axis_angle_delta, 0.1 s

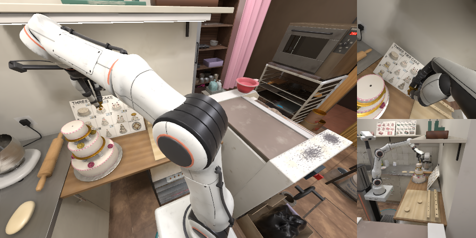R 596 322 1290, 0 -1 -100, 100 1 0, 2, tips 22 51 177, 34 75 178, 9 74 178, -14 61 79, -31 60 73. Base. Camera 20 128 1599, 70 -26 -66, -35 -94 0

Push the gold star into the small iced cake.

position: -0.9 4.9 1.1; rotation: 0.72 0.44 0.53 0.6; gripper: 0.0; thumb: 0.1 0.8 -0.2; index: -0.1 -0.4 -0.1; middle: -0.1 -0.4 -0.1; ring: 0.0 0.0 0.0; little: 0.1 0.0 0.0
base: 0.0 0.0 0.0
